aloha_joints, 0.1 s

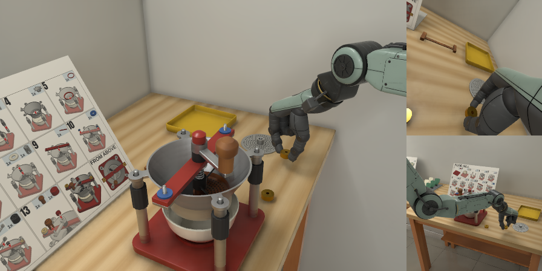R joints 22 17 66 3 -47 -4, 657 -207 49, -1 1 -100, 94 -34 -1, 10, tips 20 35 148, 21 75 150, 8 54 75, -14 52 67. Torso joints 840. Base. Camera 387 444 482, 53 -68 -50, -80 -61 -2
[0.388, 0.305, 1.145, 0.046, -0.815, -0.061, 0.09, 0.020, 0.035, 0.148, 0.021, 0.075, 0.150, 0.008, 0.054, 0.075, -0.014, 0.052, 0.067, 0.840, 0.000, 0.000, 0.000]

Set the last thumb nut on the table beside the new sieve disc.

[0.383, 0.317, 1.065, 0.033, -0.741, -0.054, 0.00, 0.022, 0.045, 0.146, 0.022, 0.064, 0.147, 0.008, 0.054, 0.076, -0.014, 0.052, 0.067, 0.840, 0.000, 0.000, 0.000]
